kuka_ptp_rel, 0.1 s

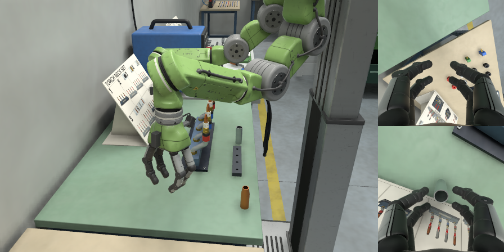R joints -2 5 31 54 145 109 32, 527 -179 53, 0 0 -100, -42 91 0, 46, tips 19 -31 146, 18 31 147, -18 31 147, -18 -31 146. L joints 44 -19 63 67 128 136 54, 370 485 201, 4 7 -100, -86 50 0, 34, tips 18 25 147, 18 -25 146, -18 -25 146, -18 25 146. Torso joints 841. Base. Camera 230 1089 652, 13 -88 -45, -99 -13 -3

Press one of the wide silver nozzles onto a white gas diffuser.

R: PTP_REL {A1 0.00, A2 0.12, A3 -0.24, A4 -0.13, A5 0.17, A6 -0.34, A7 0.16}
R: GRIP(45.9)
